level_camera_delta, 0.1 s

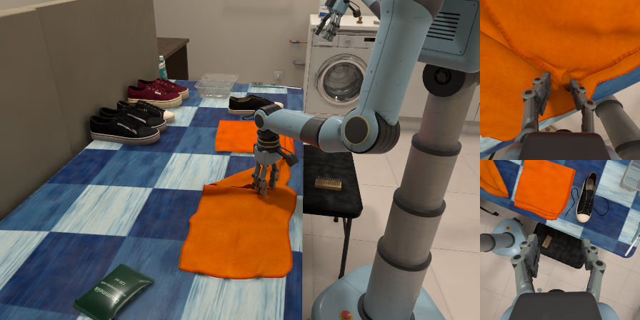R 328 273 1512, -42 90 -9, -27 -3 96, 75. L 87 620 941, 1 100 0, 76 0 65, 36. Camera 1391, 0 49 87, 100 -1 0

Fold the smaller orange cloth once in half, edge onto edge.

R500500500 L500500499500500500490
